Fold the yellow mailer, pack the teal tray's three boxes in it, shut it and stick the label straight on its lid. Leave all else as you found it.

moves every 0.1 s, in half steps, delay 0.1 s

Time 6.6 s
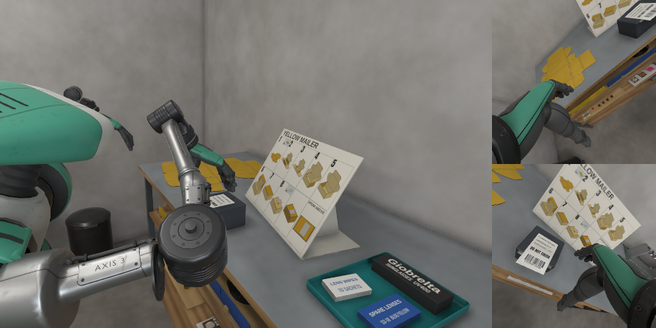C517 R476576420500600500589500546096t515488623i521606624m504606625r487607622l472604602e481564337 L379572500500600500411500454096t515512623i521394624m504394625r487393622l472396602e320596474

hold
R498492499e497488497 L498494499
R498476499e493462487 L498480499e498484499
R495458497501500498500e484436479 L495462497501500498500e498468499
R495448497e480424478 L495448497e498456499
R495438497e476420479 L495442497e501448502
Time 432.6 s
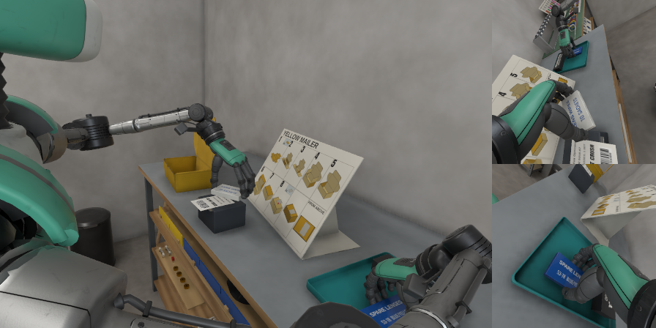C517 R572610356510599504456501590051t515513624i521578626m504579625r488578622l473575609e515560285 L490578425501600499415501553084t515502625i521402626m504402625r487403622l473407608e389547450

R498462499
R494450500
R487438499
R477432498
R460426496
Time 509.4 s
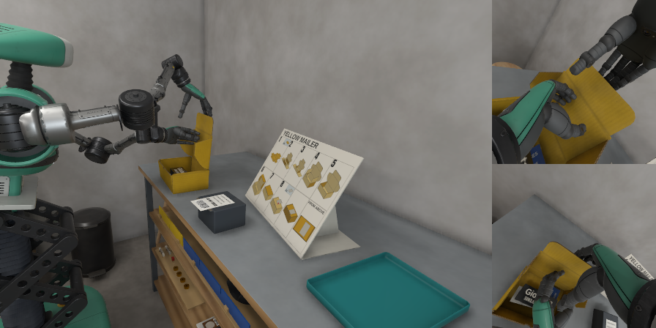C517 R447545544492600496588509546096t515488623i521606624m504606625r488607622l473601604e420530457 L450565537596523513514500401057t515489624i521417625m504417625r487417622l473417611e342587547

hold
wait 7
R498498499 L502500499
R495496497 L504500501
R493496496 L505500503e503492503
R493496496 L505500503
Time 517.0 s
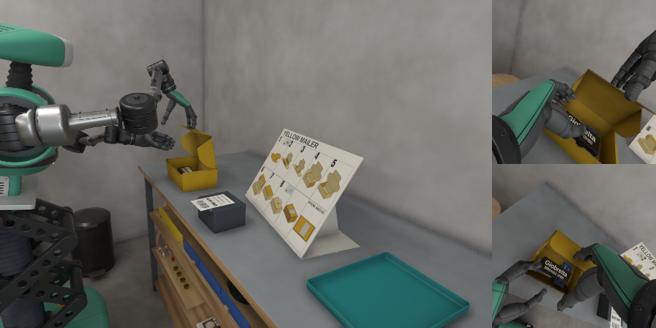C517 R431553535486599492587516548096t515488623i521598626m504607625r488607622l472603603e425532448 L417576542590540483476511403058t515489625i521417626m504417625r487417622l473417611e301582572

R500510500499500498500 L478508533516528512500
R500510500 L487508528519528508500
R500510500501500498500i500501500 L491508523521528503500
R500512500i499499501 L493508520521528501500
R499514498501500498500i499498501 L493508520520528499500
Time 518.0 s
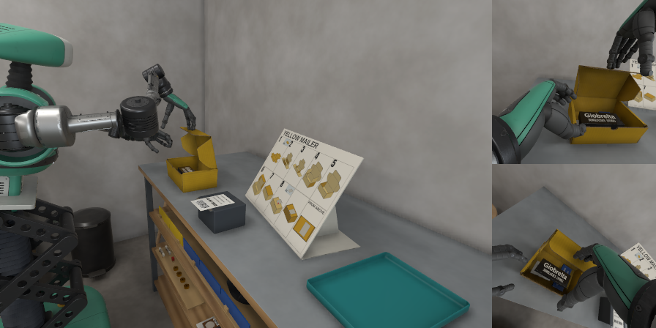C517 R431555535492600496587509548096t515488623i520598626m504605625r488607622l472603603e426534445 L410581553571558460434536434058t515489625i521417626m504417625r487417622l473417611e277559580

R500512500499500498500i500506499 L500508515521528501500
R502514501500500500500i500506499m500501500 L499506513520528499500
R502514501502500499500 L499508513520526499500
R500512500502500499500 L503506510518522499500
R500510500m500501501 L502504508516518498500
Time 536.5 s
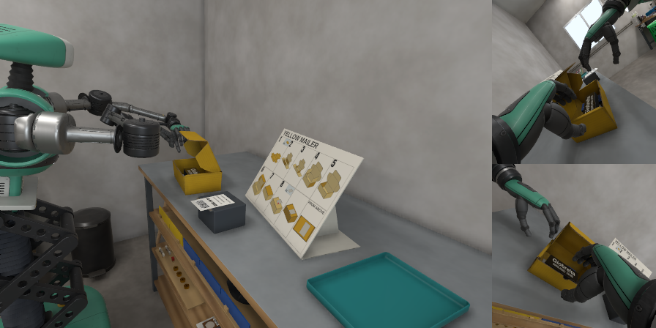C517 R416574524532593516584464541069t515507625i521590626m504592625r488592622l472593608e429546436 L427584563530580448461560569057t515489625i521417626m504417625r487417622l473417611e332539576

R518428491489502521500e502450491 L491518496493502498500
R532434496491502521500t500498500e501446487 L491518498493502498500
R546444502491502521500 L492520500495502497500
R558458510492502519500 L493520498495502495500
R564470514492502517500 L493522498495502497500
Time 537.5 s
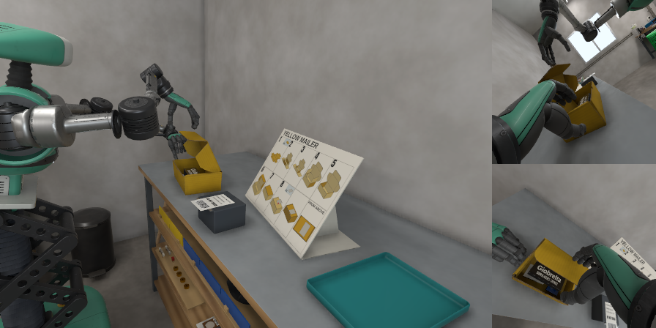C517 R439553527502600500591498541073t515503624i521591626m504591625r488592622l472593608e428533437 L423593561532573439467569565057t515489625i521417626m504417625r487417622l473417611e333547575

R549518520 L501514496498500499500
R533516514502500499500 L501510496
R521514509 L498506494
R509508504 L499502496499502498500
hold
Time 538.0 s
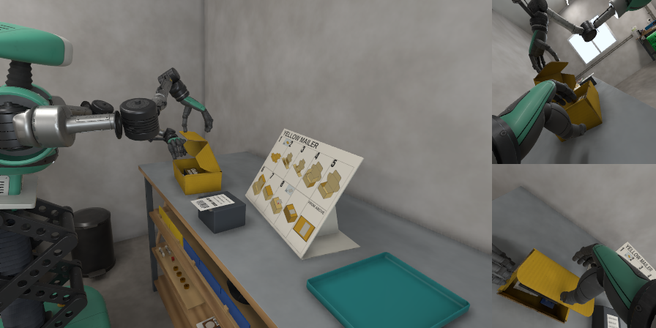C517 R451557532499600500591501541073t515503624i521591626m504591625r488592622l472593608e427535440 L423597560532571438467570563057t515489625i521417626m504417625r487417622l473417611e334549574

L499500498500500500500
hold
hold
hold
L500498500
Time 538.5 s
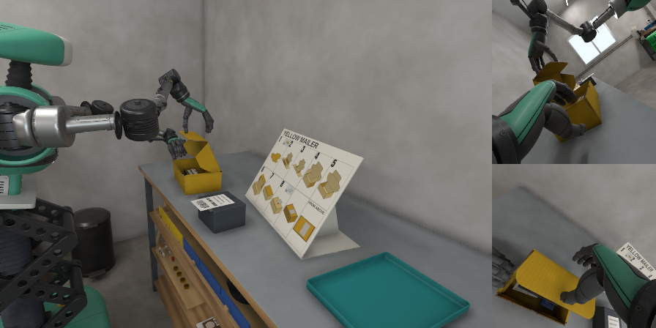C517 R451557532500600500591500541073t515503624i521591626m504591625r488592622l472593608e427535440 L423597559533571438468570563057t515489625i521417626m504417625r487417622l473417611e334550574

L500500500
L502504499
L501508498
L501508498
L500506500
hold
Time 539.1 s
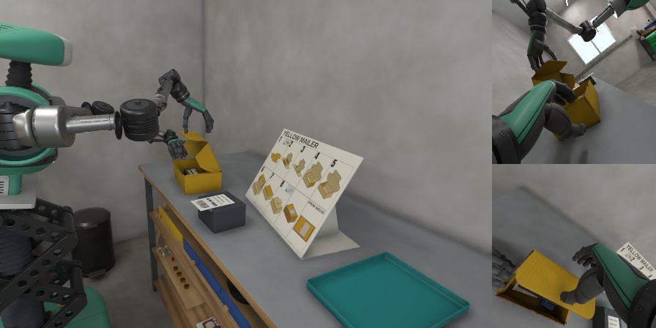C517 R451557532500600500591500541073t515503624i521591626m504591625r488592622l472593608e427535440 L424598559532571438468570563057t515489625i521417626m504417625r487417622l473417611e335551573

hold
hold
hold
L499498498
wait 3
L498500501
L500506500
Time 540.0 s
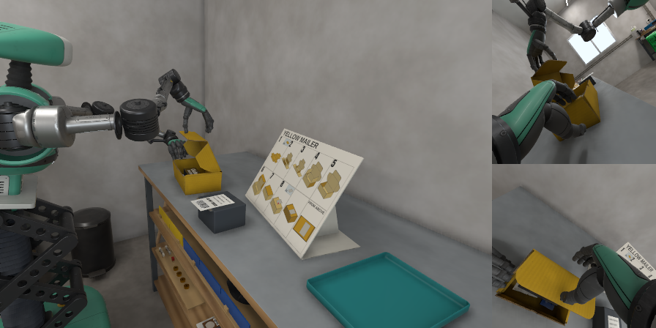C517 R451557532500600500591500541073t515503624i521591626m504591625r488592622l472593608e427535440 L424598559532571438468570563057t515489625i521417626m504417625r487417622l473417611e335551573

L500510500
L499512498
L499514498
Lm500502500
L499512498i500503500
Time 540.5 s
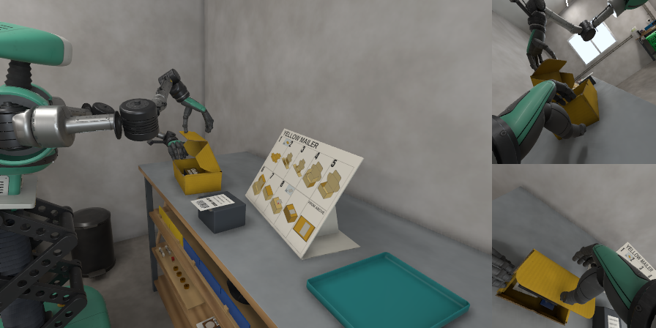C517 R451557532500600500591500541073t515503624i521591626m504591625r488592622l472593608e427535440 L423600559533570437468571563060t515489625i521415626m504414625r487417622l473417611e335552573

Lm500504500
Li501504500m500505500
Li501505500m500506500
hold
Li500506500m500507500
Lm500507500
L499512498m500508500
R502504501 Li500506500
R502508501 L499514498i500507499m500508499
R501510502 Lm500509499
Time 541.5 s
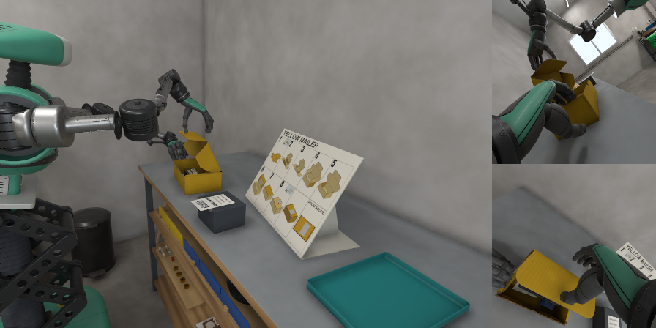C517 R451558532500600500591500541073t515503624i521591626m504591625r488592622l472593608e427535440 L423600559534570437469572562059t515489624i521416625m504415625r487417622l473416611e335553573

R500512500
R499516498 Lm500509500
R499518498
R498518499 Lm500510500
R496516499 Lm500510499
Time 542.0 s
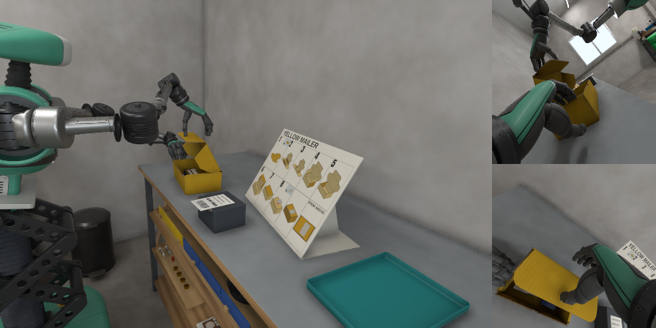C517 R450561532500600500591500541073t515503624i521591626m504591625r488592622l472593608e428537439 L423600559534570437469572562058t515489624i521417625m504415626r487417622l473416611e335553572

R493516498 Li499505501
R493516498 Lm500511499
R494518500e503502495
R496518501 Li500505500
R496518499 Lm500511498
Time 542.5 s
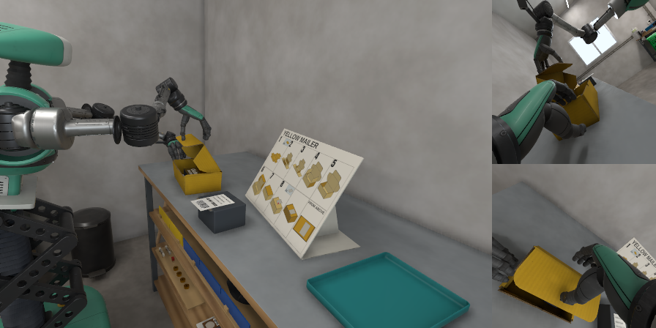C517 R449565531500600500591500541073t515503624i521591626m504591625r488592622l472593608e428538438 L423600559534570437469572562058t515489624i520418626m504416626r487417622l473416611e335553573

R496518499499500498500 Lm501512498
R498520499 L500514500l500498499
R500520500
R500518500502500499500 Li500503500
R500518500t500502500
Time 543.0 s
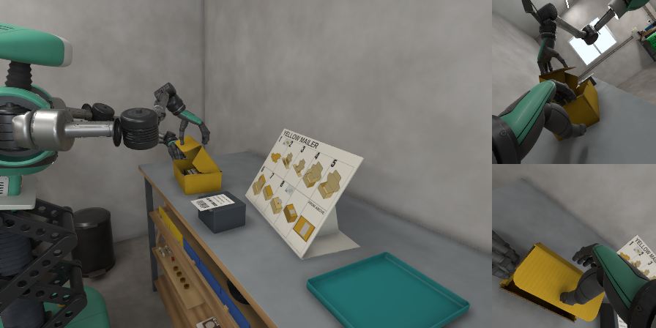C517 R447569530501600500591499541074t515502624i521591626m504591625r488592622l472593608e428540437 L424599559534570437469572562057t515489624i521418625m504416626r487417622l473417611e335553573

R499518498
R500520500 Lm500512498
R500520500
R501518502499500498500 Li501502500
R502516501t500503500
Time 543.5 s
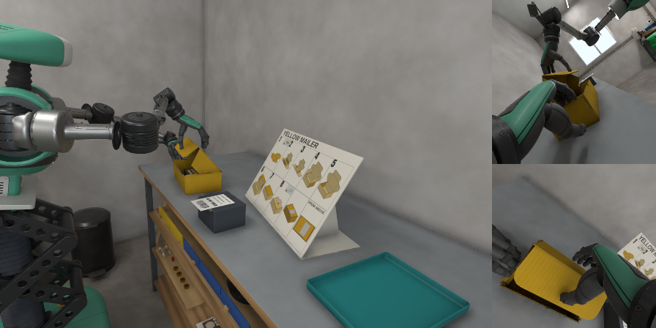C517 R447574530501600501591499541074t515502624i521591626m504591625r488592622l472593608e429543436 L423599559534570437469572562057t515489625i521418625m504417625r487417622l474418611e335553573

R502514501
R502510499 Li500502500
R502508501 Li500501500
hold
Rt500503501 Lm501512497
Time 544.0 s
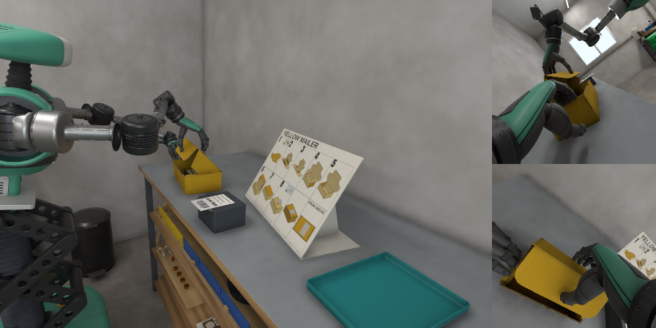C517 R447576530502600501591498541074t515502624i521591626m504591625r488592622l472593608e429544435 L423599559534570437469572562057t515489625i521418625m504417625r487417622l474418611e335553573

hold
Li500501500
hold
Rt500504500 Lm500513498
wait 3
R501502502 Li500500501
R501500502501500502500
R502502501499500502500
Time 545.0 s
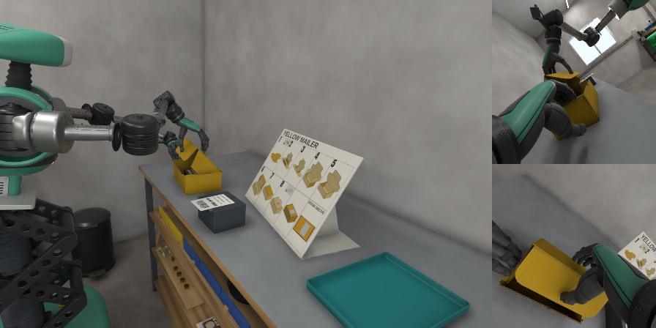C517 R447576530502600501591498541073t515503624i521591626m504591625r488592622l472593608e429544436 L424599559534570437469572562057t515489625i521417625m504417625r487417622l474418611e335553573

R502502501499500502500
R502504501499500502500 Li499502500
R502504501499500502500 Li499502499
R502506501499500502500
R505504503499500504500
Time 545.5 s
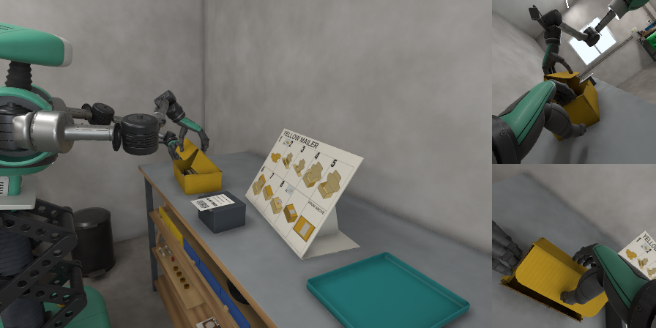C517 R447577530499600500591501541072t515503624i521591626m504591625r488592622l472593608e429544436 L424599559534570437469572563058t515489625i521417626m504417625r487417622l474418611e335553573

R505504503t501502500 Li500502500
R504504501499500502500 Lm501514499
R502506501499500502500
R503506503499500502500
R503506503499500502500
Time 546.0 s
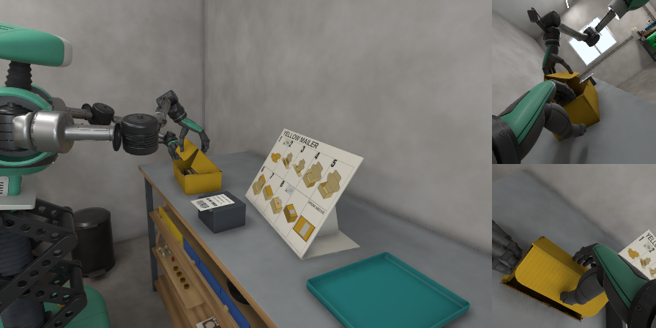C517 R447577530497600498591504541073t516503624i521591626m504591625r488592622l472593608e428544437 L424599559534570437469572562057t515489625i521417625m504417625r487417622l474417611e335553573

R502506501499500502500t500503500 Li501502500
R502506501499500502500
R505506503499500502500 Lm500513498
R505508503499500502500t500503501 Li500501500
R505508503499500502500
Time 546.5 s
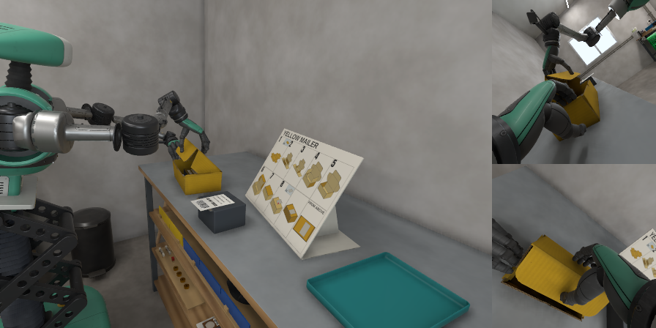C517 R447578530494600497591507541073t515502624i521591626m504591625r488592622l472593608e428545437 L424599559534570437469572562057t515489625i521417625m504417626r487417622l474417611e335553573

R505506503
R505504503501500502500
Rt500505500m500499500r500495500l500496501
Rt500508500i500498500m500498500
hold
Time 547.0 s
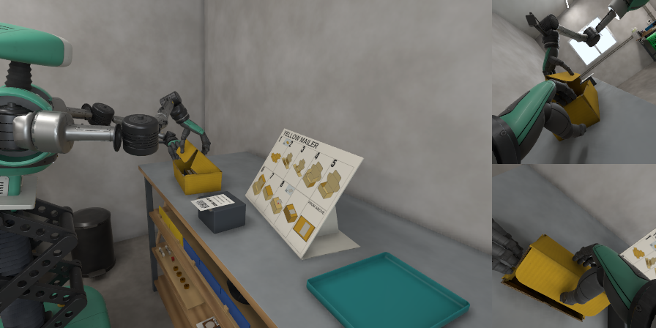C517 R447579530492600497591509541074t515502625i521591626m504591625r488591622l472592608e428545438 L424599559534570437469572562057t515489625i521417625m504417626r487417622l474417611e335553573

Rt500508500i500497500m500498500r499498500l500499500
Rm500497500r499498500l500498500
Ri500497500r500498500 Lm500513498
Rr500498500 Li499501501m500513497
Rt500504500i500498500l500499500
